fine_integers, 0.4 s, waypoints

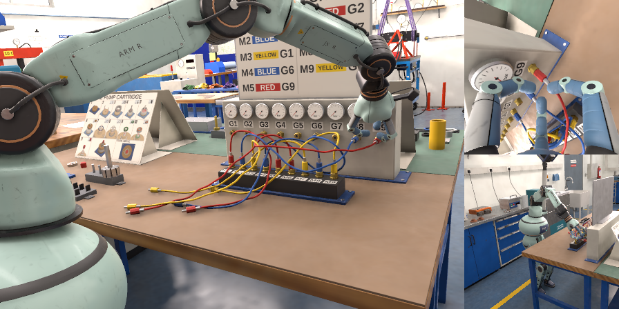R 687 -358 951, 60 13 -79, -80 8 -59, 21, tips 0 -18 133, 16 9 132, -16 9 132. Base. Camera -315 -592 1179, 80 55 -25, 55 -83 -9
68737,-35784,95051,-17592,18352,-4576,2084,0,-1847,13280,1564,929,13237,-1616,922,13237,0,0,0

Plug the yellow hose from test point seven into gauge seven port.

64220,-30256,100097,-19202,16679,-4128,2046,0,-1850,13293,1606,918,13238,-1598,901,13222,19,-1,4
